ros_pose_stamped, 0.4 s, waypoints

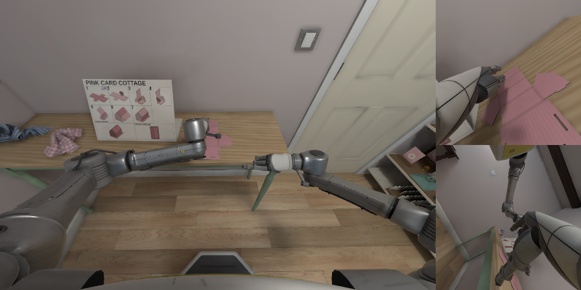R 491 -152 53, 32 71 -62, -34 70 63, 74, tips 9 -10 133, 16 112 134, 7 47 80, -11 43 71. L 675 64 39, 15 -1 -99, -99 1 -15, 40, tips 30 -105 101, 29 -155 105, 5 -166 110, -19 -156 105. Base. Head 0 49. Camera 133 -1 607, 66 0 -75, 0 -100 0
right_pose: {position: {x: 0.4907, y: -0.1517, z: 0.0525}, orientation: {x: -0.096, y: 0.896, z: 0.374, w: 0.221}}
right_gripper: {position: 0.0738}
right_thumb: {thumb_x: 0.0087, thumb_y: -0.0102, thumb_z: 0.1330}
right_index: {index_x: 0.0164, index_y: 0.1122, index_z: 0.1338}
right_middle: {middle_x: 0.0071, middle_y: 0.0475, middle_z: 0.0804}
right_ring: {ring_x: -0.0108, ring_y: 0.0432, ring_z: 0.0711}
left_pose: {position: {x: 0.6753, y: 0.0638, z: 0.0387}, orientation: {x: -0.701, y: 0.710, z: -0.056, w: 0.050}}
left_gripper: {position: 0.0397}
left_thumb: {thumb_x: 0.0304, thumb_y: -0.1045, thumb_z: 0.1013}
left_index: {index_x: 0.0286, index_y: -0.1553, index_z: 0.1046}
left_middle: {middle_x: 0.0046, middle_y: -0.1656, middle_z: 0.1102}
left_ring: {ring_x: -0.0195, ring_y: -0.1563, ring_z: 0.1054}
base: {forward: 0.0000, left: 0.0000, turn_left: 0.000}
head: {pan: 0.000, tilt: 0.850}

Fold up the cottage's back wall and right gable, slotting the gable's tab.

right_pose: {position: {x: 0.4907, y: -0.1515, z: 0.0525}, orientation: {x: -0.096, y: 0.896, z: 0.374, w: 0.221}}
right_gripper: {position: 0.0732}
right_thumb: {thumb_x: 0.0088, thumb_y: -0.0099, thumb_z: 0.1331}
right_middle: {middle_x: 0.0071, middle_y: 0.0474, middle_z: 0.0803}
right_ring: {ring_x: -0.0109, ring_y: 0.0439, ring_z: 0.0717}
left_pose: {position: {x: 0.6709, y: 0.0670, z: 0.0320}, orientation: {x: -0.710, y: 0.701, z: -0.043, w: 0.044}}
left_gripper: {position: 0.0401}
left_thumb: {thumb_x: 0.0301, thumb_y: -0.1047, thumb_z: 0.1014}
base: {forward: -0.0001, left: -0.0002, turn_left: 0.000}
